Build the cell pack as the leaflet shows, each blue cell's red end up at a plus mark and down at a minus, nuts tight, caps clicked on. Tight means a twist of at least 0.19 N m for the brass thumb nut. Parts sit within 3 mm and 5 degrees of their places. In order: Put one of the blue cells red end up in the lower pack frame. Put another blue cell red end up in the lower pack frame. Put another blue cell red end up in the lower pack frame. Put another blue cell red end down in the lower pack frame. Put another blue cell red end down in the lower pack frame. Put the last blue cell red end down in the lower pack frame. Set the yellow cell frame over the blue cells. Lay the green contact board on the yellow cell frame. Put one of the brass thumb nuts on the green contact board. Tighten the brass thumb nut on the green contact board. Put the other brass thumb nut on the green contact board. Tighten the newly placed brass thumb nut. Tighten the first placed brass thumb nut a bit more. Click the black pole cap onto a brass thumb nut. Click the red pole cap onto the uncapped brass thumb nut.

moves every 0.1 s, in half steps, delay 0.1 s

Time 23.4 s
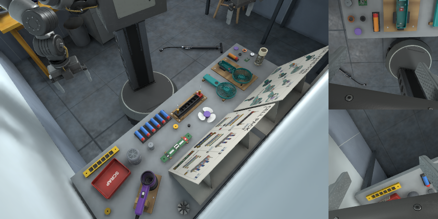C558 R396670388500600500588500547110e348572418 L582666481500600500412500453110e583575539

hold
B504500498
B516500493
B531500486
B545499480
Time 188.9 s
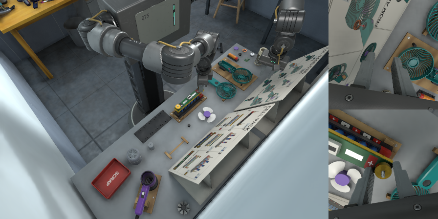C558 R534713410500600500493500600031e503618364 L611701417500600500414500551028e619604471

R500498500500386500500
R500498500500386500500
R500500500500386500500e503474510
R500500500500386500500
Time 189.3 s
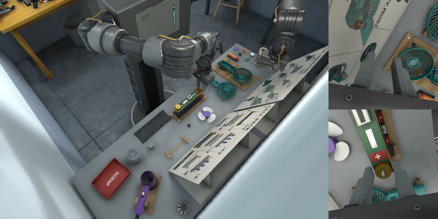C558 R534713410500600500425500566031e504613366 L611701417500600500414500551028e619604471

R497500499500386500500
R498500501500386500500e502476513
R500498500500386500500
R500498500500386500500
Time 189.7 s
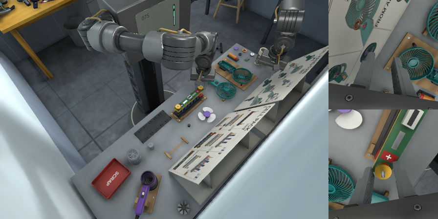C558 R534713410500600500400500495031e504609369 L611701417500600500414500551028e619604471

R500498500500384500500e501492506
R499500498500384500500
R500500500500384500500e499502498
R499500498500386500500e500502500
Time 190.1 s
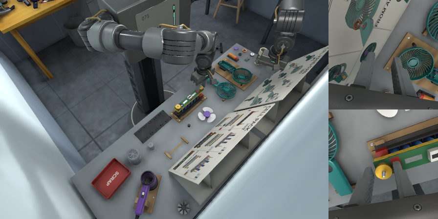C558 R534713410500600500433499426031e504607370 L611701417500600500414500551028e619604471

R498500501500386500500
R500500500500388500500e500506496
R500500500500386500500
R500500500500386500500
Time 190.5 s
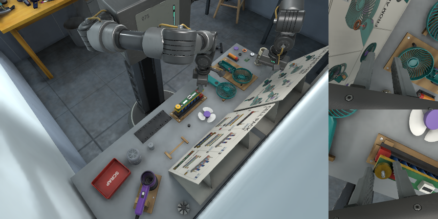C558 R534713410500600500504500400031e504608370 L611701417500600500414500551028e619604471

R499500498500384500500e499500498
R501498502500386500500
R500498500500386500500e498500496
R500500500500386500500e499502498
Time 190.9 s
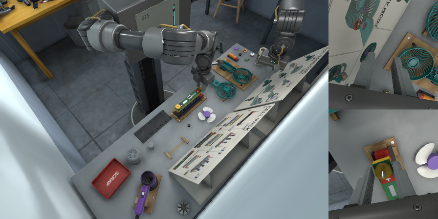C558 R534713410500600499573499432031e505607370 L611701417500600500414500551028e619604471

R500500500501386502500
R500500500500386500500e499502498
R500498500500386500469e499500498
R498500501500386500500
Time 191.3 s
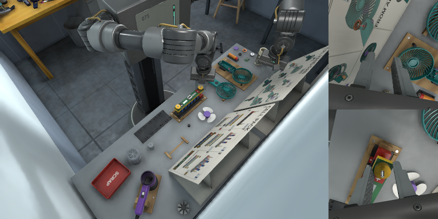C558 R534713410500600500600500503027e504607370 L611701417500600500414500551028e619604471

R499500498500400500500
R500500500500472500500
R500500500500552500500
R500500500500604500500
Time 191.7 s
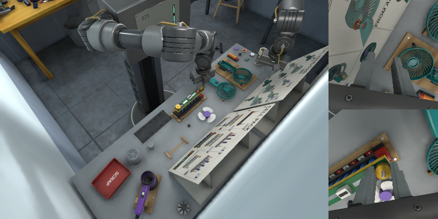C558 R534713410501600500596500527023e504607370 L611701417500600500414500551028e619604471

R502500499500614500500
R500500500500616500500
R500500500500614500500
R500500500500614500500
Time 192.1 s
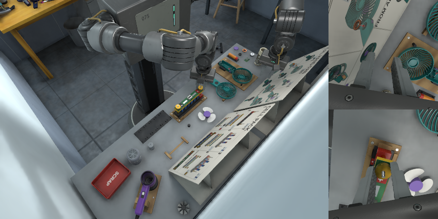C558 R534713410500600499588500452023e504612368 L611701417500600500414500551028e619604471

R499500498500614500500
R499500498500614500500
R500500500500616500500e498518492
R500500500500616500500
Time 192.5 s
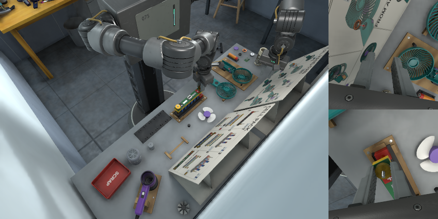C558 R534713410499600500528500404023e504616365 L611701417500600500414500551028e619604471

R500500500499614498500
R500500500500614500500e497520490
R500500500500616500500e500500500
R500500500500616500500
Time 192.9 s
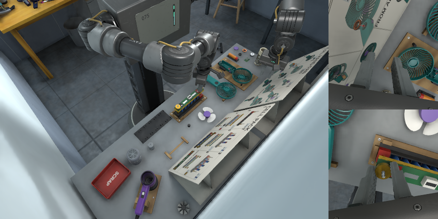C558 R534713410499600500453500412023e503619364 L611701416500600500414500551028e619604471

R498500501499614498500e499504498
R500500500500614500500e500494504
R501500502500614500500
R501500502500616500500
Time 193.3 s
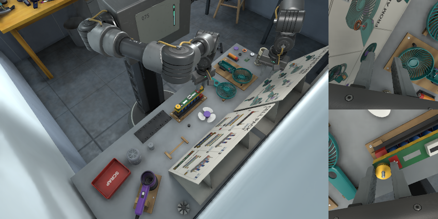C558 R534713410500600500405500470023e503619364 L611701417500600500414500551028e618605471

R501500502500614500500e502496504
R501500502500614500500
R501500502500614500500e500500500
R501500502500614500500e501496502
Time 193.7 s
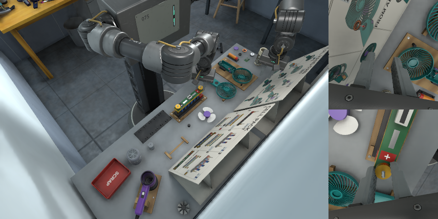C558 R534713410500600500411500545023e503619364 L611701417500600500414500551028e619604471

R501502502500616500500e502494504
R501502502500616500500
R500502500500616500500
R500502500502614499500e498504496
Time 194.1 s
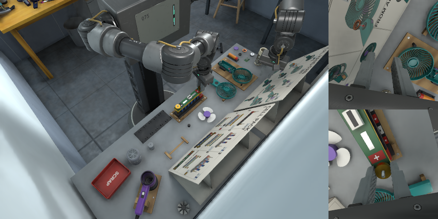C558 R534713410500600500468500595023e503620364 L611701417500600500414500551028e619604471

R500502500502608499500e499494498
R500502500500572500500
R500502500500534500500
hold
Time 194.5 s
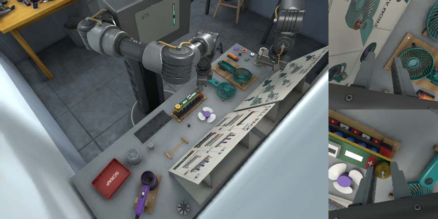C558 R534713410500600500518500598023e503620364 L611701417500600500414500551028e619604471

hold
hold
R500500500500502500514
R500500500500502500509
hold
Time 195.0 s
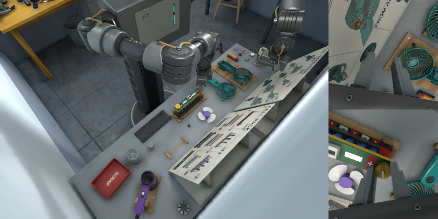C558 R534713410500600500519500598032e503620364 L611701417500600500414500551028e619604471

hold
R500486500
R500462500
R498448501500496500500
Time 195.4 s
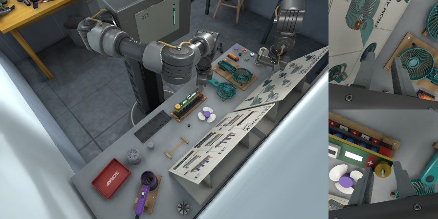C558 R534710410500600500520500598032e503618364 L611701417500600500414500551028e619604471

R497454499500492500505
R495466498501478502500
R494474492500460500500
R489482488500440500496e487474493
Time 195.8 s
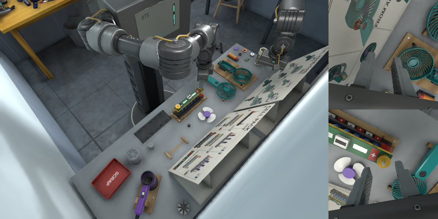C558 R533702410500600500505500600037e501612363 L611701417500600500414500551028e619604471

R487490487500428500500e487476491
R485496488501422502500e487480493
R485498488500420500500e488484490
R484500486500420500500e488486490
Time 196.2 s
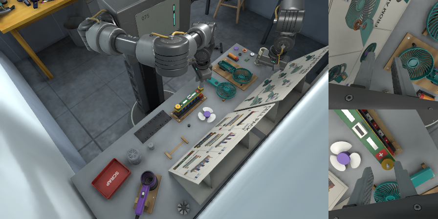C558 R530701407500600500455500590033e499607361 L611701417500600500414500551028e619604471

R486498485500420500500e488484490
R485498488500420500500e489486492
R487498487500420500500e487482493
R485498488500420500500
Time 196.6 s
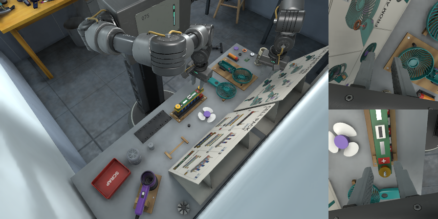C558 R527701405500600500416500554033e496604359 L611701417500600500414500551028e619604471

R486498485500418500500
R486498485500418500500
R484500486500420500500
R485498488500420500500
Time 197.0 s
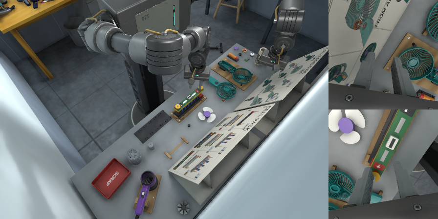C558 R525700402500600500400500501033e494602358 L611701417500600500414500551028e619604471

R487498487500420500500
R487498487500420500500e489482496
R485498488500420500500
R484498486500420500500
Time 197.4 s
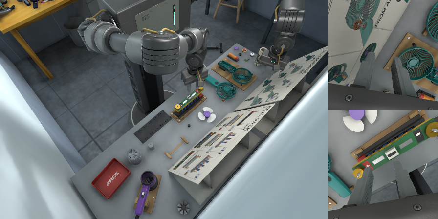C558 R522700399500600500414500449033e491599356 L611701417500600500414500551028e619604471

R484498486500420500500
R486498485500420500500
R487498487500420500500
R485498488500420500500e488486495
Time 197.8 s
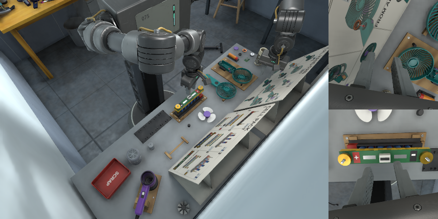C558 R519700396500600500454500411033e489597354 L611701417500600500414500551028e619604471

R485498488500420500500e489486496
R485498488500420500500e488488495
R487498487500420500500e487490493
R486498485500420500500
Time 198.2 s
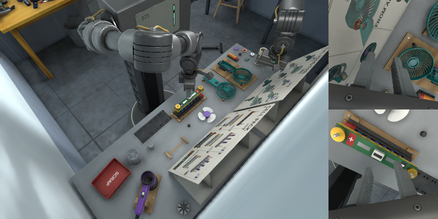C558 R516699394500600500507500400033e486595353 L611701417500600500414500551028e619604471

R486498485500420500500
R484498486500420500500
R485498488500420500500
R485498488500420500500
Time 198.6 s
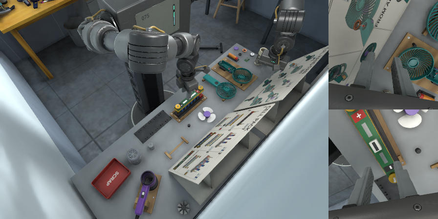C558 R513699391500600500557500418033e483594351 L611701417500600500414500551028e619604471

R487498487500420500500e486490494
R487498487500420500500e487488496
R487498487500420500500e486490494
R485498488500418500500e484494490
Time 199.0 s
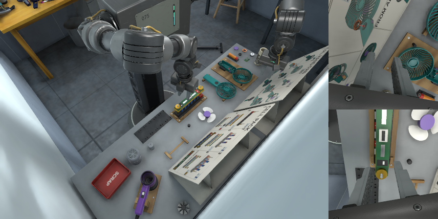C558 R511699389501600500592499460033e481592350 L611701417500600500414500551028e619604471

R484498486500420500500e484496490
R484498486500420500500e484496490
R487498487500420500500e485496492
R487500487501420502500e485496492
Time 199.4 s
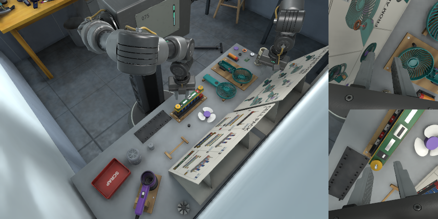C558 R508698386501600500599499513033e477591348 L611701417500600500414500551028e619604471

R487498487500418500500
R485500488500422500500
R485506488500428500500
R488514490500446500500
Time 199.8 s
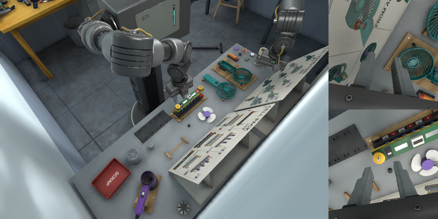C558 R505699383501600500579499562033e474591345 L611701417500600500414500551028e619604471

R495520494500466500500
R499518498500484500500
R500510500
hold
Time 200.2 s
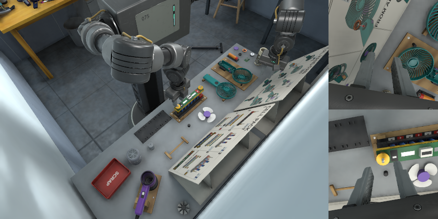C558 R504702383500600501568499574033e474594344 L611701417500600500414500551028e619604471

hold
R498514501
R498530501
R498542501
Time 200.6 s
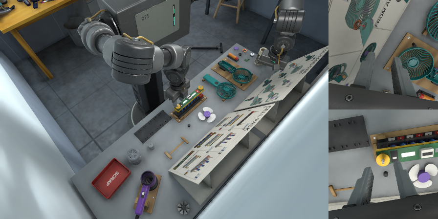C558 R504705383501600501568499573033e475596344 L611701417500600500414500551028e619604471

R498542501498500501500e521532501
R499534503e520524503
R501524502e515518504
R500514500
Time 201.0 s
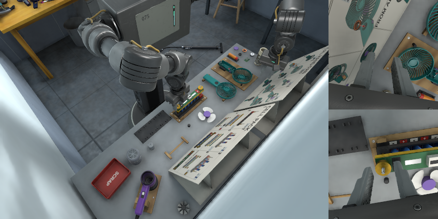C558 R504712383500600500568500573033e479602344 L611701417500600500414500551028e619604471

hold
hold
R500498500500500500466
hold
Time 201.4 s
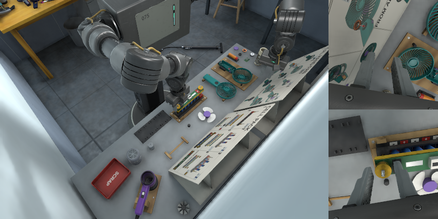C558 R504712383500600500568500573033e479602344 L611701417500600500414500551028e619604471

hold
hold
R500500500500508500500
R500500500500544500500
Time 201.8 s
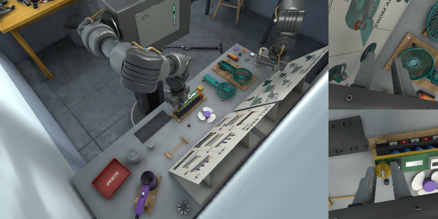C558 R504712383500600500569500572024e479602344 L611701417500600500414500551028e619604471

R500500500500586500500
R500500500500612500500e499504498
R500500500500618500500
R500500500500618500500
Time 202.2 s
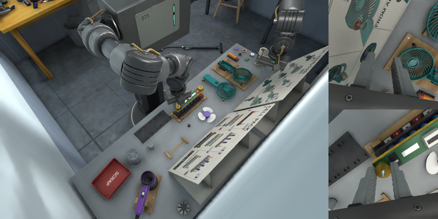C558 R504712383500600500599500515024e479603343 L611701417500600500414500551028e619604471

R501500502500618500500e499504498
R501500502500618500500
R501500502500618500500
R501500502500618500500e499506498
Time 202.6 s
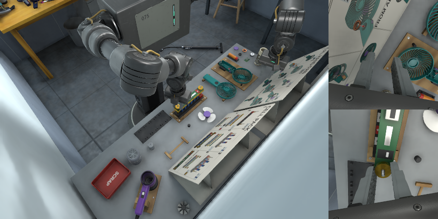C558 R504712383500600500580500440024e478605342 L611701416500600500414500551028e619604471

R501500502500618500500
R501500502500618500500
R502500499500620500500e500504500
R502500499500618500500
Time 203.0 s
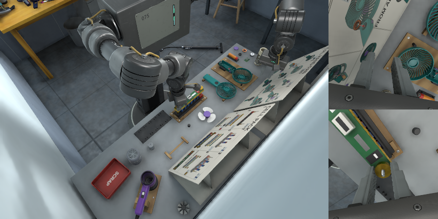C558 R504712383500600500513500401024e478606342 L611701416500600500414500551028e619604471

R502500499500620500500
R500500500498620501500
R500500500498620501500e504504503
R500500500498618501500
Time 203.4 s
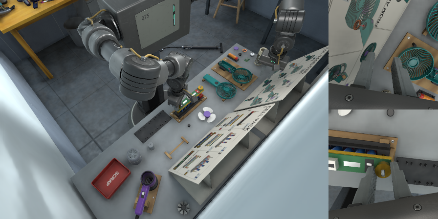C558 R504712383500600501438500422024e477607341 L611701417500600500414500551028e619604471

R500500500498618501500
R500500500498620501500e503504501
R500502500498620501500
R500502500500620500500
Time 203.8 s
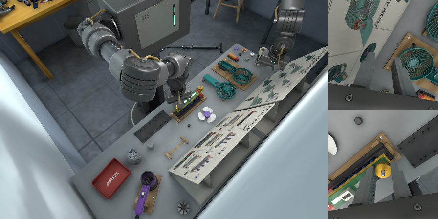C558 R504712383500600500401500490024e477608341 L611701417500600500414500551028e619604471

R500502500500620500500e496504496
R500500500500618500500
R500500500500612500500
R500500500500576500500
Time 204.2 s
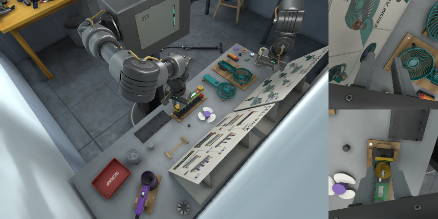C558 R504712383500600500422500563023e477609340 L611701417500600500414500551028e618604471

R500500500500536500500
hold
hold
R500500500500502500515
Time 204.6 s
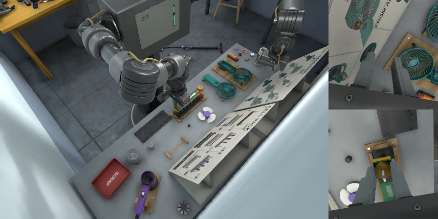C558 R504712383500600500432500574023e477609340 L611701417500600500414500551028e619604471

R500500500500502500509
hold
hold
R500496500
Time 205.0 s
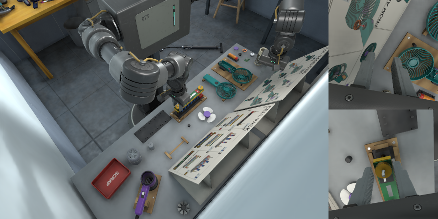C558 R504712383500600500433500574032e477609340 L611701417500600500414500551028e619604471

R500476500
R499454498500500500494
R502450495500502500500e484450504
R505460488500506500500
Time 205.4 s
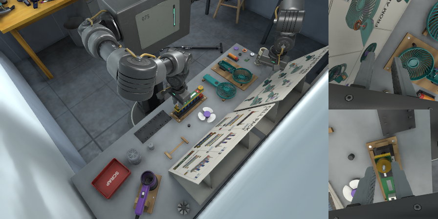C558 R504706382500600500433500574026e474603340 L611701417500600500414500551028e619604471

R516474465500514500500
R527486444500524500500
R539510435500532500500
R543538447500536500500
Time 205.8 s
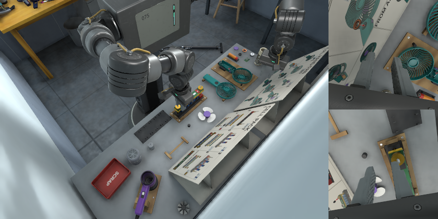C558 R509703373500600500445500583026e470601338 L611701417500600500414500551028e619604471

R542566463500536500500
R537584477500536500500e529570499
R528578484500528500500
R518554491499518498500
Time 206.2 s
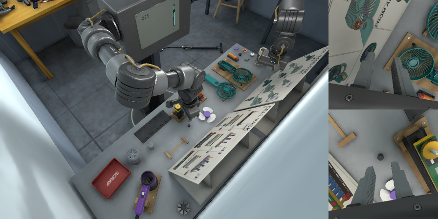C558 R516717368499600501465499594026e475613338 L611701417500600500414500551028e619604471

R509528495
R502510499499504498500
hold
hold
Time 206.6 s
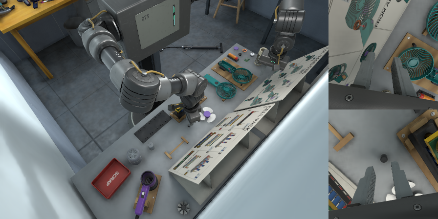C558 R517720367500600500469500595026e475617338 L611701417500600500414500551028e619604471

hold
R501518502
R501536502
R499548503
R499546503
